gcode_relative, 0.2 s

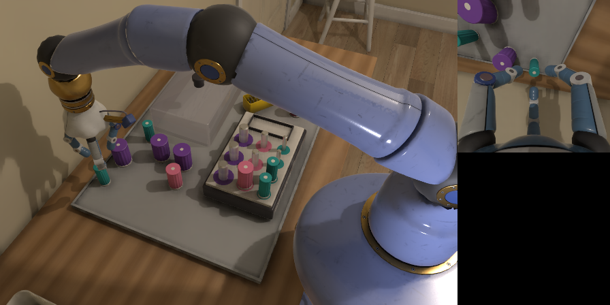R 672 111 122, 1 0 -100, 13 99 0, 43, tips 0 -29 146, 26 15 146, -26 15 147. Base. Camera 144 424 780, 34 -54 -77, -85 -52 -1

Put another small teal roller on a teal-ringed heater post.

G91 G1 X9.0 Y3.9 Z-10.5 A-0.2 B-0.1 C0.0 S43.2
